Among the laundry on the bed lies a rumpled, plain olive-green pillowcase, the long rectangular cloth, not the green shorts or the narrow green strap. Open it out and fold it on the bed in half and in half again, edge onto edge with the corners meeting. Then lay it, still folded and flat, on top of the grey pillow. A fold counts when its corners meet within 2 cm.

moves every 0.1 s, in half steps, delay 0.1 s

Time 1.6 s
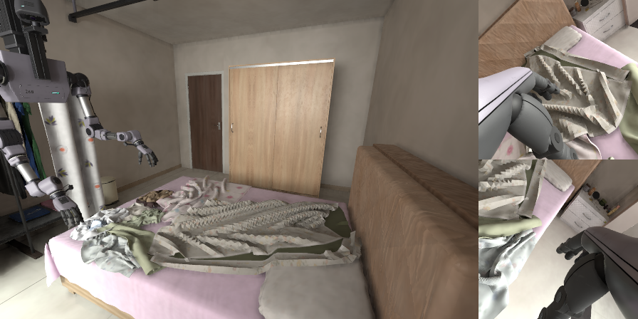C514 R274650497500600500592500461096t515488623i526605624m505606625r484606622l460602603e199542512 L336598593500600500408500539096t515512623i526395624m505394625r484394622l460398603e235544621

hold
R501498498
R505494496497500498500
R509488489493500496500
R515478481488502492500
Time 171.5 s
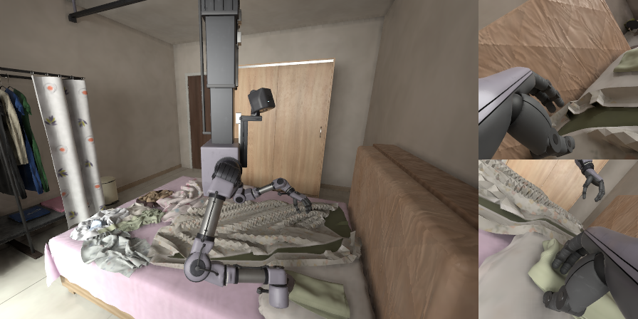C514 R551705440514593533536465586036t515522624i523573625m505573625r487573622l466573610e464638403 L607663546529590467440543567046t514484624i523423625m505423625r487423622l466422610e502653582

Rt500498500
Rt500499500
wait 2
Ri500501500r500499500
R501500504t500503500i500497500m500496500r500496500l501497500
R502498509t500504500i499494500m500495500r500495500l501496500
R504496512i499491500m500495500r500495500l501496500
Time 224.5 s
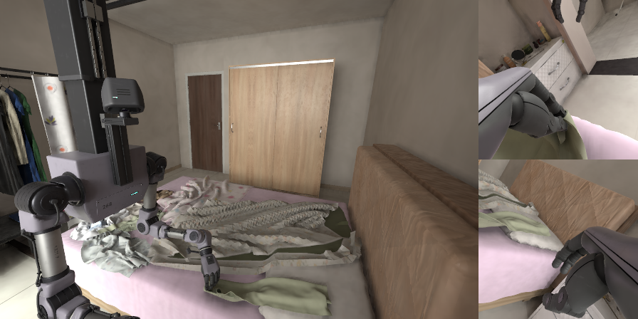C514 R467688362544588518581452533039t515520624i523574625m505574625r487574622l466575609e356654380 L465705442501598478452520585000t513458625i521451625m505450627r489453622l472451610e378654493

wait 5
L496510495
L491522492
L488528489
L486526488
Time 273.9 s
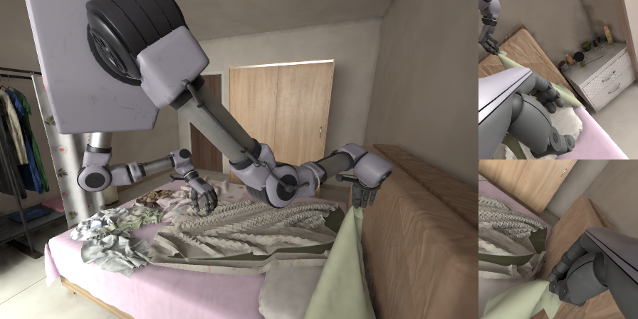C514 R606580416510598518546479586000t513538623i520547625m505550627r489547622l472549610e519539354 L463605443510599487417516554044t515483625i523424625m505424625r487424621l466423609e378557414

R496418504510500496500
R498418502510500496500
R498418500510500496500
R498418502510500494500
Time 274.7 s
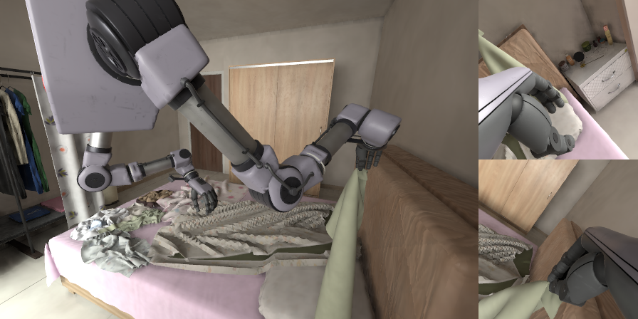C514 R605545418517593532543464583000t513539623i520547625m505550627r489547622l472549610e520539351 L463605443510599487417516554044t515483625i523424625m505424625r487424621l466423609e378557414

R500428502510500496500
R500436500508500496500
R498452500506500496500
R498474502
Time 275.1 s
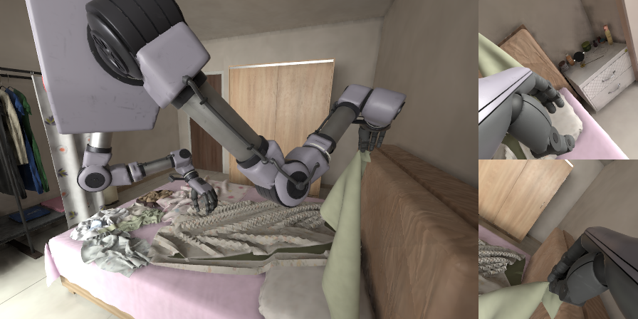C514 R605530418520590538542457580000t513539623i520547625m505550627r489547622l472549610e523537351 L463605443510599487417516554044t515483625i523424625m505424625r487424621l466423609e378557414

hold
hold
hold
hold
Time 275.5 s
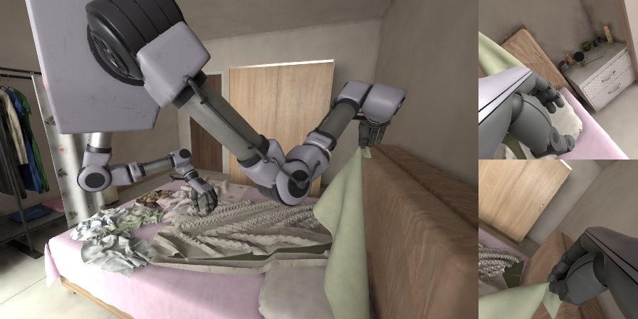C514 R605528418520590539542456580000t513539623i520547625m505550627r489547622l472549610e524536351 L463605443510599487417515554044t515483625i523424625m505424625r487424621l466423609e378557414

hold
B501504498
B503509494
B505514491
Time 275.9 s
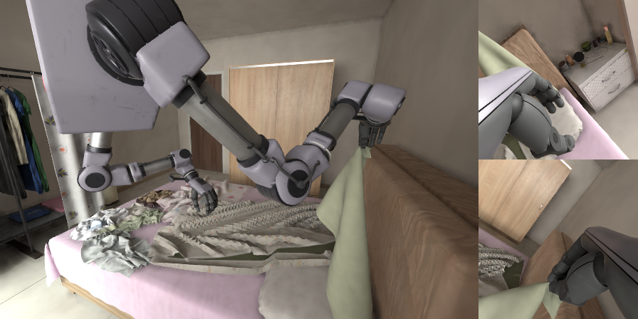C514 R605528419521590538543456579000t513539623i520547625m505550627r489547622l472549610e523536352 L463605444510599487417516554044t515483625i523424625m505424625r487424621l466423609e378557416

B507518488
B509523484
B511528481
B513533478
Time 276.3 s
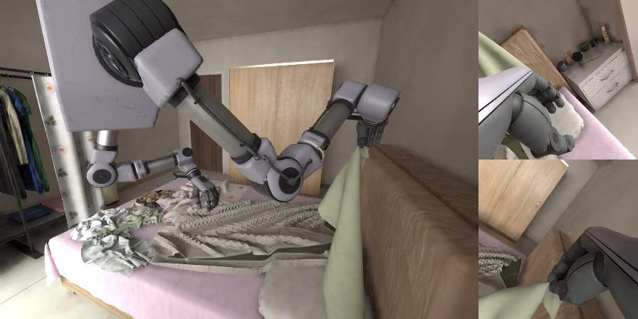C514 R605528420522590538546456578000t513539623i520547625m505550627r489547622l472549610e521536355 L464605451510599487419515557044t515483625i523424625m505424625r487424621l466423609e378557424

B514537476
B515541473
B518545470
B519548468
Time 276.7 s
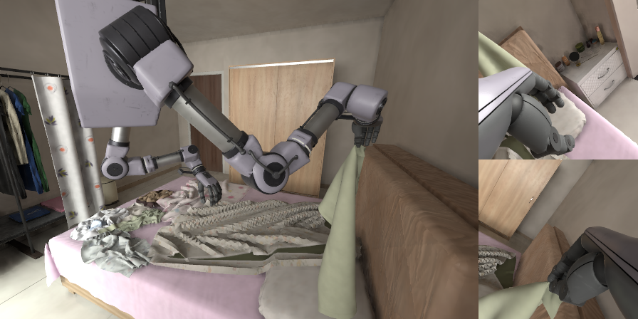C514 R604528424525590536551456574000t513539623i520547625m505550627r489547622l472549610e515536365 L466605465508599486424515563044t515483625i523424625m505424625r487424621l466423609e378557443

B521552465
B522556463
B523559461
B524561459
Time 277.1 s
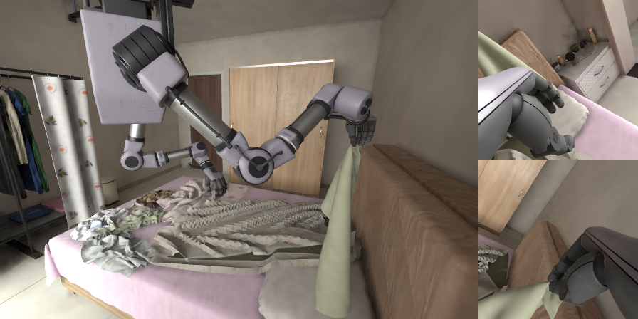C514 R603528430529590533560456567000t513539623i520547625m505550627r489547622l472549610e508536383 L471605487507599485432515572044t515483625i523424625m505424625r487424621l466423609e382557479

B526563457
B527565456
B527566456
B528569454
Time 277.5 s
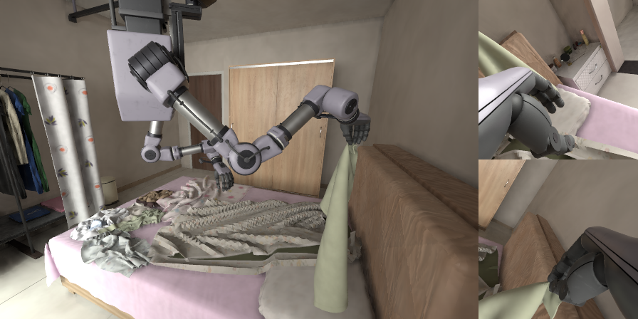C514 R603528434533590529567456560000t513539623i520547625m505550627r489547622l472549610e504536397 L479605507505599485441515579044t515483625i523424625m505424625r487424621l466423609e388557505

B528569454
B529570453
B528569453
B529571452
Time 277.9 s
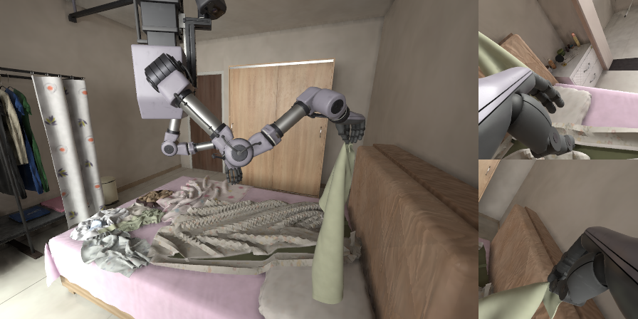C514 R604528441536590524575456550000t513539623i520547625m505550627r489547622l472549610e501536417 L491605530503599484452515587044t515483625i523424625m505424625r487424621l466423609e400557540

B528569454
B528567455
B527567455
B526565456
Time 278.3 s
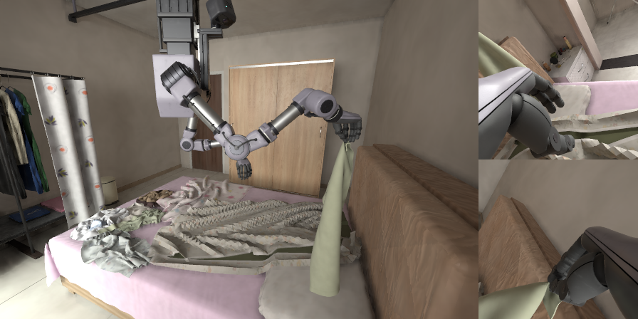C514 R606528447539590519581456539000t513539623i520547625m505550627r489547622l472549610e500536438 L507605551501599484465515592044t515483625i523424625m505424625r487424621l466423609e418557574

B526565457
B525562459
B524559460
B523556462
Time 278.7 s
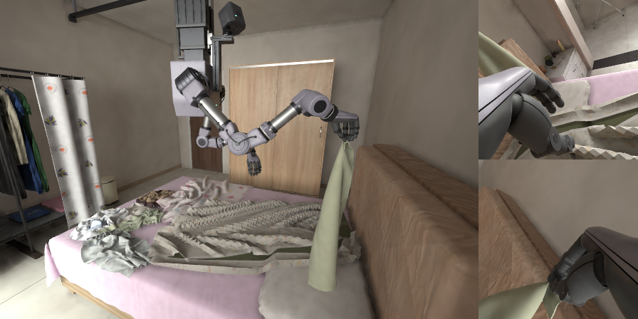C514 R609528453542590514585456528000t513539623i520547625m505550627r489547622l472549610e502536457 L523605568499599484477515596044t515483625i523424625m505424625r487424621l466423609e439557603

B521554464
B519550467
B518547469
B517542472
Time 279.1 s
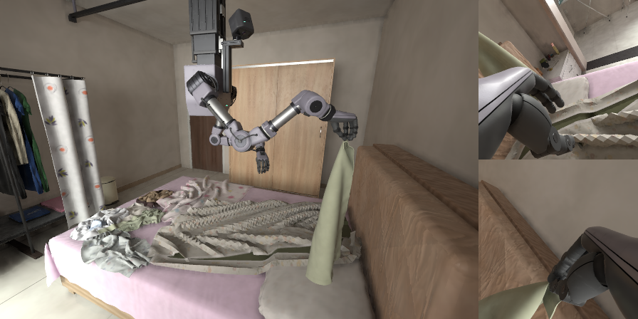C514 R611528457543590510588456519000t513539623i520547625m505550627r489547622l472549610e506536473 L538605581497599484487515598044t515483625i523424625m505424625r487424621l466423609e459557624

B515539474
B514535476
B512531479
B509525483
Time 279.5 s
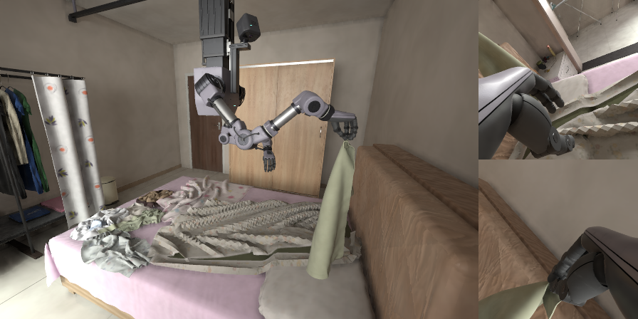C514 R613528459543590506589456513000t513539623i520547625m505550627r489547622l472549610e510536484 L550605589496599484495515599044t515483625i523424625m505424625r487424621l466423609e475557639

B507520487
B506516490
B504511493
B502506496
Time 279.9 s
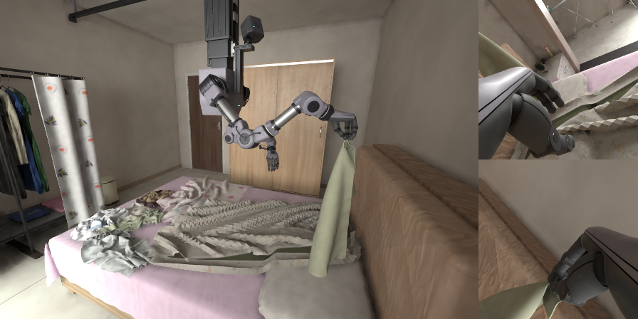C514 R615528461544590504589456509000t513539623i520547625m505550627r489547622l472549610e513536491 L557605593495599485499515599044t515483625i523424625m505424625r487424621l466423609e485557647

hold
hold
hold
hold
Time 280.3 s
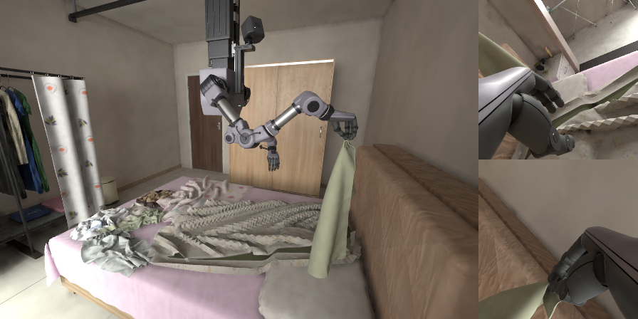C514 R614528461543590504590456509000t513539623i520547625m505550627r489547622l472549610e513536491 L556605593495599484499515599044t515483625i523424625m505424625r487424621l466423609e485557647

hold
hold
hold
hold
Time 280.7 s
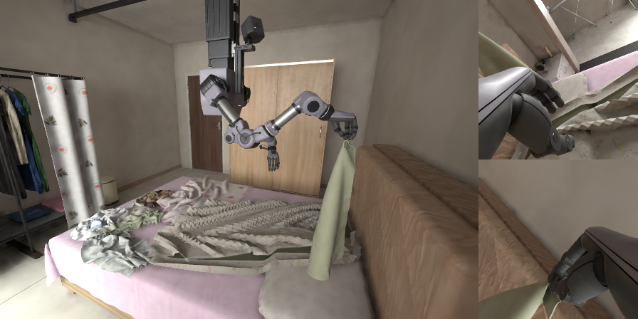C514 R614528461543590504590456509000t513539623i520547625m505550627r489547622l472549610e513536491 L556605593495599484499515599044t515483625i523424625m505424625r487424621l466423609e485557647

hold
hold
hold
hold
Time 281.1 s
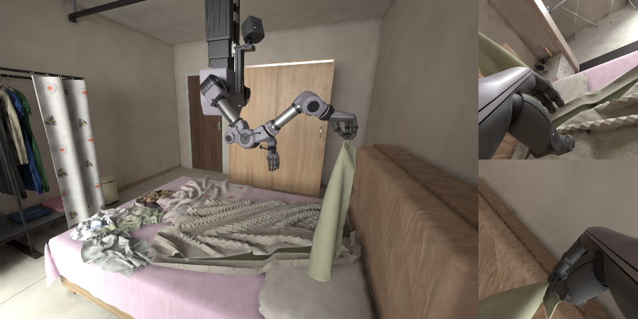C514 R614528461543590504590456509000t513539623i520547625m505550627r489547622l472549610e513536491 L556605593495599484499515599044t515483625i523424625m505424625r487424621l466423609e485557647

hold
hold
hold
hold
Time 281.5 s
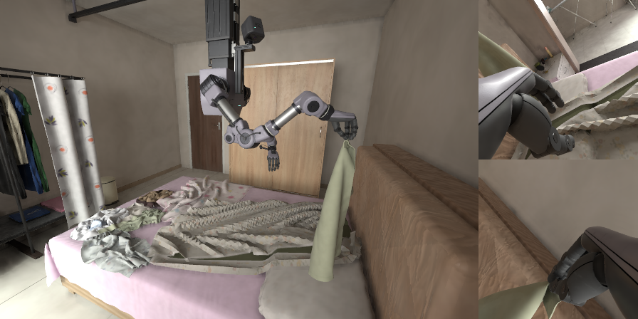C514 R614528461543590504590456509000t513539623i520547625m505550627r489547622l472549610e513536491 L556605593495599484499515599044t515483625i523424625m505424625r487424621l466423609e485557647

hold
hold
hold
hold
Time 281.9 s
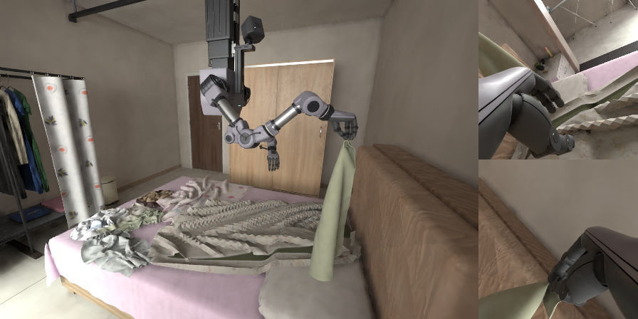C514 R614528461543590504590456509000t513539623i520547625m505550627r489547622l472549610e513536491 L556605593495599484499515599044t515483625i523424625m505424625r487424621l466423609e485557647

hold
hold
hold
hold
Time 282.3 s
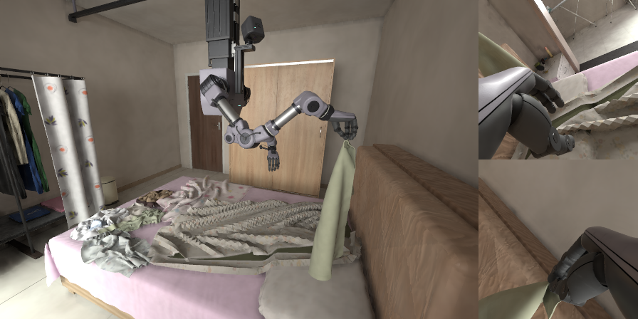C514 R614528461543590504590456509000t513539623i520547625m505550627r489547622l472549610e513536491 L556605593495599484499515599044t515483625i523424625m505424625r487424621l466423609e485557647

hold
hold
hold
hold
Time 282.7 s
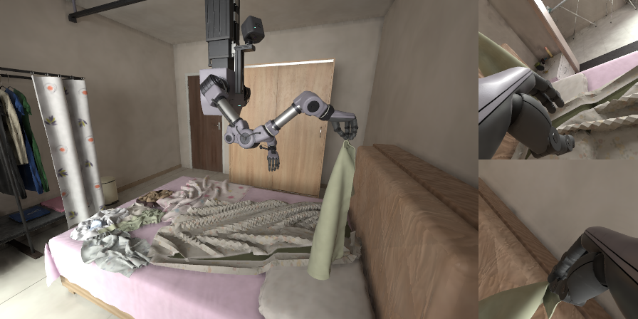C514 R614528461543590504590456509000t513539623i520547625m505550627r489547622l472549610e513536491 L556605593495599484499515599044t515483625i523424625m505424625r487424621l466423609e485557647

hold
hold
hold
hold
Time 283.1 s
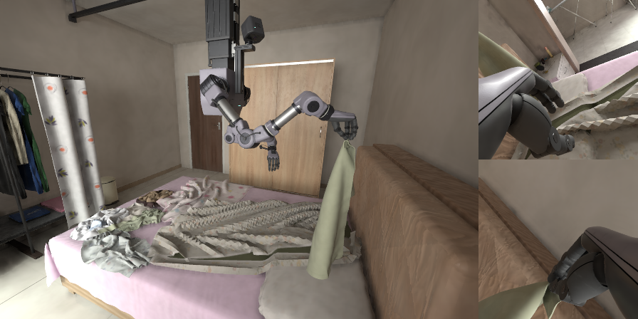C514 R614528461543590504590456509000t513539623i520547625m505550627r489547622l472549610e513536491 L556605593495599484499515599044t515483625i523424625m505424625r487424621l466423609e485557647

hold
hold
hold
hold
hold
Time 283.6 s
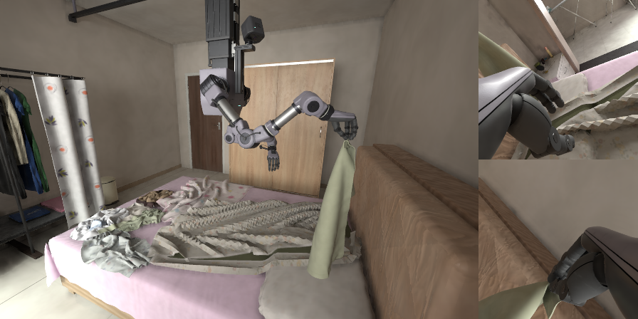C514 R614528461543590504590456509000t513539623i520547625m505550627r489547622l472549610e513536491 L556605593495599484499515599044t515483625i523424625m505424625r487424621l466423609e485557647

hold
hold
hold
hold
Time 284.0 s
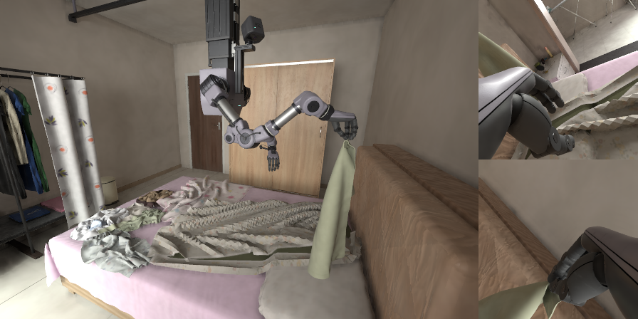C514 R614528461543590504590456509000t513539623i520547625m505550627r489547622l472549610e513536491 L556605593495599484499515599044t515483625i523424625m505424625r487424621l466423609e485557647

hold
hold
hold
R482504487
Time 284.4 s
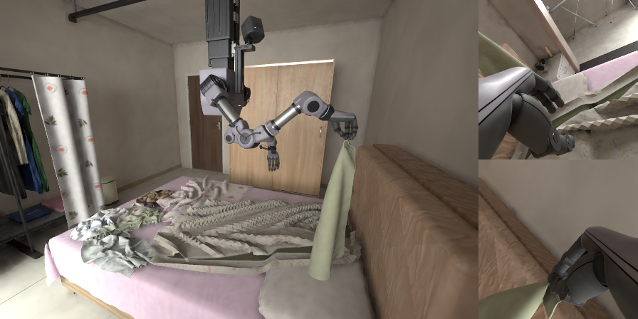C514 R614528461543590504590456509000t513539623i520547625m505550627r489547622l472549610e513536491 L556605593495599484499515599044t515483625i523424625m505424625r487424621l466423609e485557647

R461508473499502502500
R446512462
R442512457502502501500
R440514456502504501500
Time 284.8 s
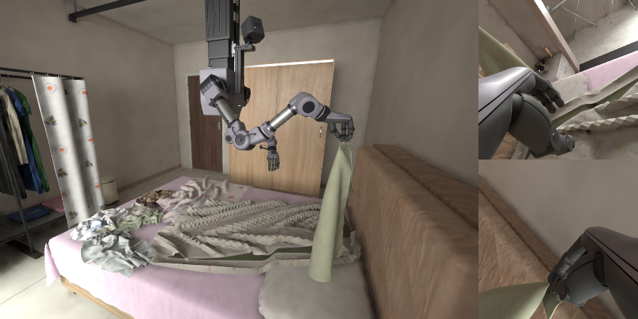C514 R606530455543590503590457508000t513539623i520547625m505550627r489547622l472549610e502538483 L557605593495599484499516599044t515483625i523424625m505424625r487424621l466423609e485557647

R440516456501504503500
R442522457
R445526460501502503500
R451534469501504503500
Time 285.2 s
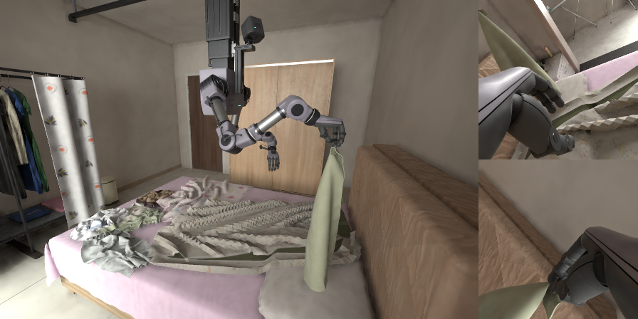C514 R593534445541591503591458506000t513539623i520547625m505550627r489547622l472549610e486538474 L556605593495599484499516599044t515483625i523424625m505424625r487424621l466423609e485557648

R456542479501504503500
R465550490499504504500
R474554499499504504500
R478558504501504503500
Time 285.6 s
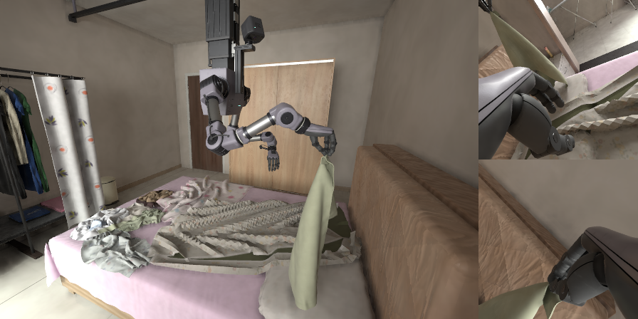C514 R585542442539592502592461504000t513539623i520547625m505550627r489547622l472549610e477539472 L556605593495599484499516599044t515483625i523424625m505424625r487424621l466423609e485557647

R479560505501504503500
R480558511499506504500
R477558516499506504500
R470556526501506506500
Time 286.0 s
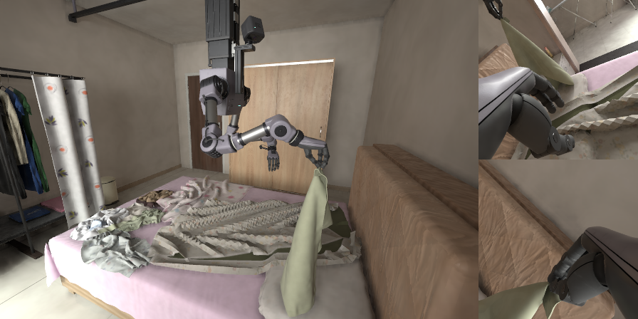C514 R580555443537593500593463500000t513539623i520547625m505550627r489547622l472549610e471543475 L556605592495599484499516599044t515483625i523424625m505424625r487424621l466423609e485557647

R463554533500506507500
R460546540500508507500
R456542545501508506500
R453542550501508506500
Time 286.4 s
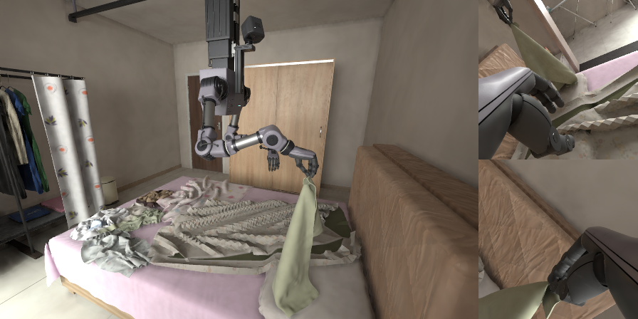C514 R573566449533594498594467496000t513539623i520547624m505550627r489547622l472549610e462548482 L556605593495599485499515599044t515483625i523424625m505424625r487424621l466423609e485557647

R455540551502506508500
R455538554503506507500
R451542556501508506500i499488494
R447546558500508507500
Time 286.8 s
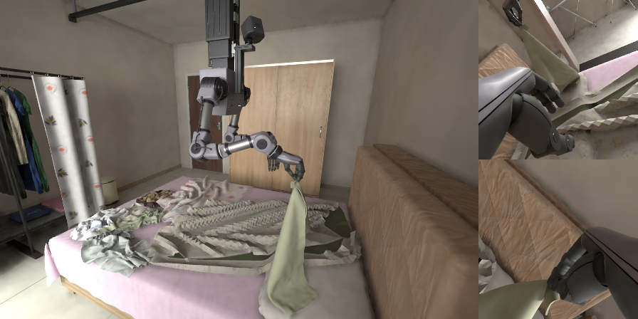C514 R563574460529596498595471490000t512542622i520541622m505551627r489547622l472549610e452552492 L557605592495599484499515599044t515483625i523424625m505424625r487424621l466423609e485557647

R448544557502508508500
R448542557502508508500
R447544556502508508500
R447544558502508508500
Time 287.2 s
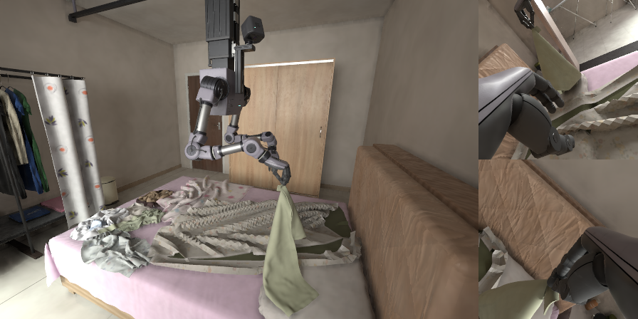C514 R551584473523597496596477484000t511542622i520541622m505551628r489547622l472549610e443556509 L557605592495599484499515599044t515483625i523424625m505424625r487424621l466423609e485557647

R447544558503508507500
R450544558501506506500
R454542553500506507500
R460534548501506506500
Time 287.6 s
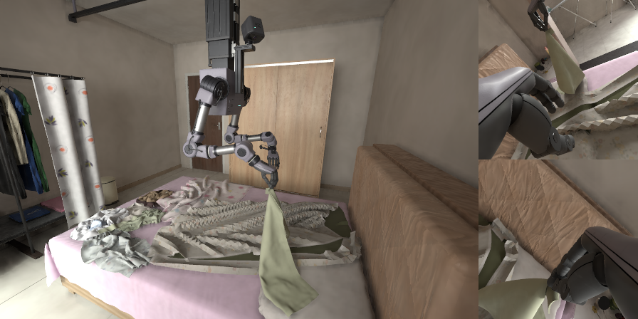C514 R538595487517598496596482478000t511542622i520541622m505551628r489547622l472549610e435555533 L556605593495599485499515599044t515483625i523424625m505424625r487424621l466423609e485557647

R471524536501504506500
R483514517
hold
R500500500500502500500
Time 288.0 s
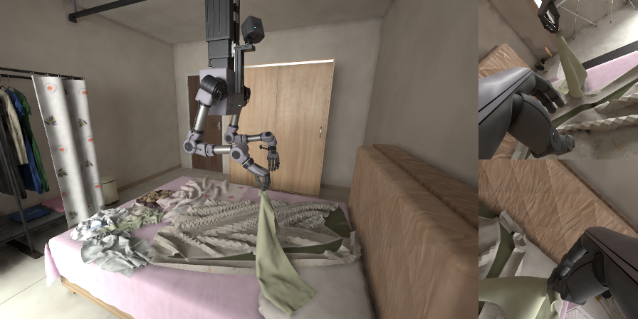C514 R533599493514599496596485475000t511542622i520541622m505551628r489547622l472549610e433554541 L557605593495599485499515599044t515483625i523424625m505424625r487424621l466423609e485557647

hold
hold
hold
hold
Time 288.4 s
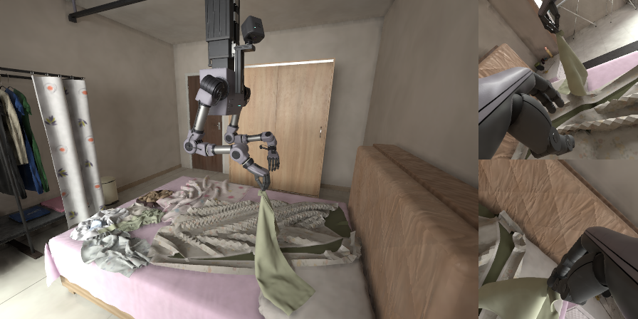C514 R533599493514599496596485474000t511542622i520541622m505551628r489547622l472549610e434554542 L557605593495599484499515599044t515483625i523424625m505424625r487424621l466423609e485557647

hold
hold
hold
hold
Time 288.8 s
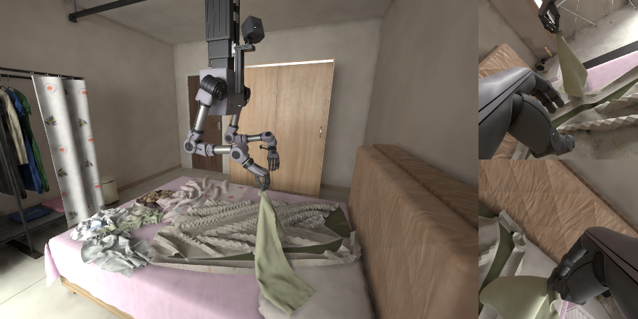C514 R533599493514599496596485474000t511542622i520541622m505551628r489547622l472549610e434554541 L556605593495599484499515599044t515483625i523424625m505424625r487424621l466423609e485557647

hold
hold
hold
hold
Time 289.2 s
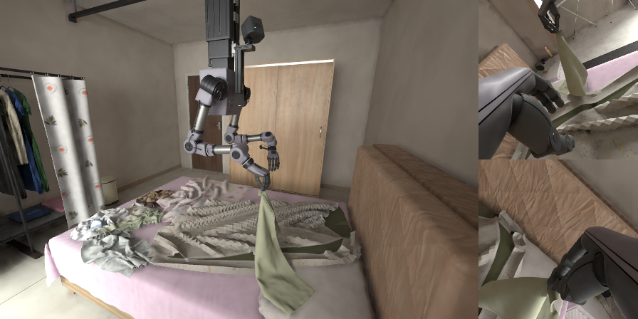C514 R533599493514599496596485474000t511542622i520541622m505551628r489547622l472549610e434554541 L556605593495599484499515599044t515483625i523424625m505424625r487424621l466423609e485557647

hold
hold
hold
hold
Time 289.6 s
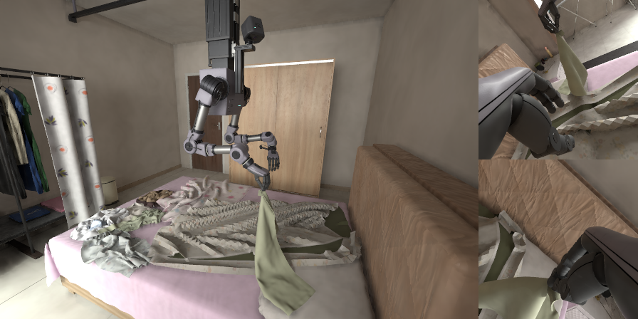C514 R533599493514599496596485474000t511542622i520541622m505551628r489547622l472549610e434554541 L556605593495599484499515599044t515483625i523424625m505424625r487424621l466423609e485557647

hold
hold
hold
hold
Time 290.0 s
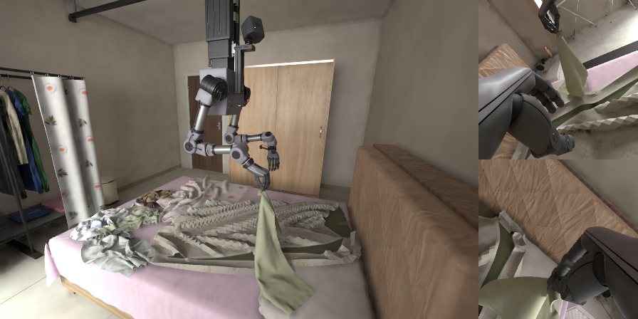C514 R533599493514599496596485474000t511542622i520541622m505551628r489547622l472549610e434554541 L556605593495599484499515599044t515483625i523424625m505424625r487424621l466423609e485557647

hold
hold
hold
hold
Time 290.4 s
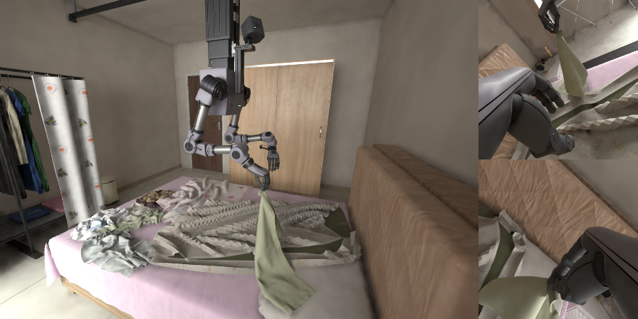C514 R533599493514599496596485474000t511542622i520541622m505551628r489547622l472549610e434554541 L556605593495599484499515599044t515483625i523424625m505424625r487424621l466423609e485557647

hold
hold
hold
hold
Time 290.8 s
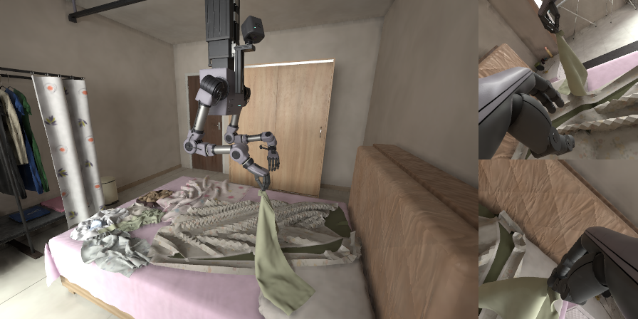C514 R533599493514599496596485474000t511542622i520541622m505551628r489547622l472549610e434554541 L556605593495599484499515599044t515483625i523424625m505424625r487424621l466423609e485557647

hold
hold
hold
hold
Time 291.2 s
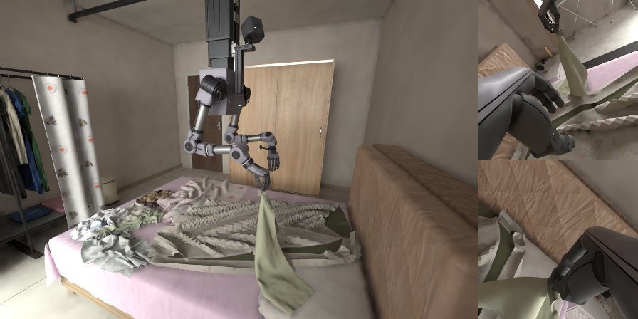C514 R533599493514599496596485474000t511542622i520541622m505551628r489547622l472549610e434554541 L556605593495599484499515599044t515483625i523424625m505424625r487424621l466423609e485557647

hold
hold
hold
hold
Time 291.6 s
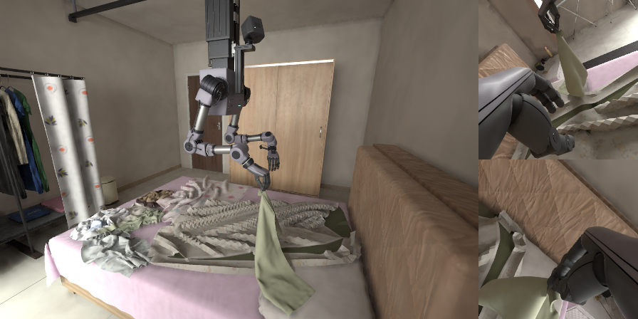C514 R533599493514599496596485474000t511542622i520541622m505551628r489547622l472549610e434554541 L556605593495599484499515599044t515483625i523424625m505424625r487424621l466423609e485557647

hold
hold
hold
hold
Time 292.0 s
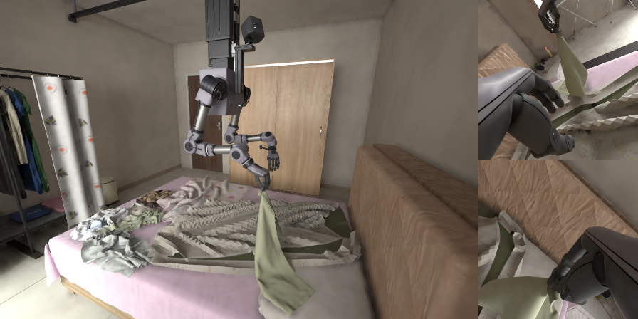C514 R533599493514599496596485474000t511542622i520541622m505551628r489547622l472549610e434554541 L556605593495599484499515599044t515483625i523424625m505424625r487424621l466423609e485557647

hold
R501500498500498500500 L521496495500496500500
R504502498 L542490488501492498500
R508500496503498499500 L565484480501490498500
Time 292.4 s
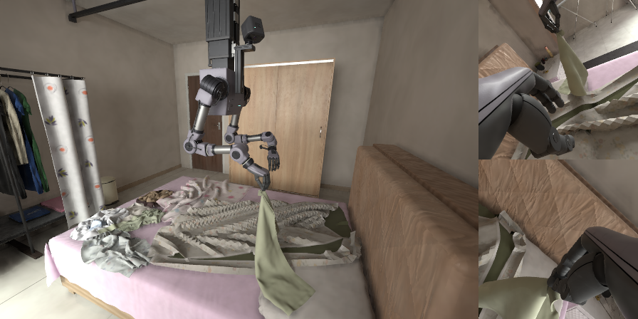C514 R533599493514599496596485475000t511542622i520541622m505551628r489547622l472549610e434554541 L558605592495599484498515599044t515483625i523424625m505424625r487424621l466423609e486557647

R507500497503496499500 L578480476503486499500m500499500r500499500
R505500496502496501500 L585478476503484499500
R505502496503496502500 L588476476503484499500
R508502496503496502500 L590476472502484497500
